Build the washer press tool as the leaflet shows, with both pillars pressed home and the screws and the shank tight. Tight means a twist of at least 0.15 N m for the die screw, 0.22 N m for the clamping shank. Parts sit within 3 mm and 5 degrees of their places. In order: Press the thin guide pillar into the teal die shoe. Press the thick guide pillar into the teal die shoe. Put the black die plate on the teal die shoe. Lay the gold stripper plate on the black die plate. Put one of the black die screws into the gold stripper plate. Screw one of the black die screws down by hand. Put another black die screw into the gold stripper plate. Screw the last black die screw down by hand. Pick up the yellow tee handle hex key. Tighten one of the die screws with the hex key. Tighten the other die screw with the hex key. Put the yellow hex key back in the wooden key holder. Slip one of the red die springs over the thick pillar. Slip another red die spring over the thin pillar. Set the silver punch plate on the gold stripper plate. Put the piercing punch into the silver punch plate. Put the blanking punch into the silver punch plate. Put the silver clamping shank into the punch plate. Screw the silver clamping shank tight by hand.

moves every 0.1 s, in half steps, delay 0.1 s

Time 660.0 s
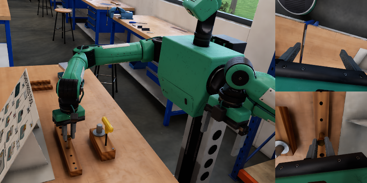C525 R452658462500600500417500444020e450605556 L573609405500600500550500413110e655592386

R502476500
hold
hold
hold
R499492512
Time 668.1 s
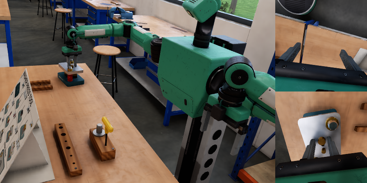C525 R417654638502600502420503441033e502593673 L572609406500600500550500413110e654593386

R502488498
R504474496
R507458488
R510448475500498500512
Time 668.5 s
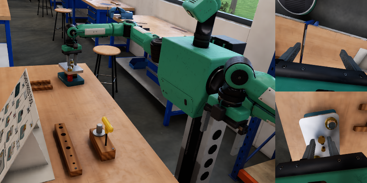C525 R418649637502600502420503441033e502593673 L572609406500600500550500413110e654593386

R522454449
R536468422500498500500
R545482403
R546490393498498500500
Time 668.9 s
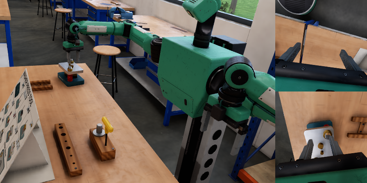C525 R424642621501600502421502439045e500593672 L572609406500600500550500413110e654593386

R546496395498496500500
R543500397
R546502395
R548500393498498500500e450504468
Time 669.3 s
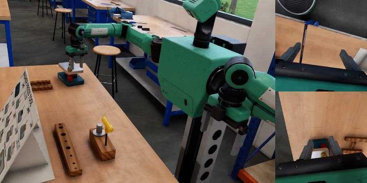C525 R434642598501600502422502438045e493595668 L572609406500600500550500413110e654593386

R548498389498496500500e443502462 Le502496500
R546496389e435502453
R544494395498498500500e436504447
R545498401498496500500e438504445
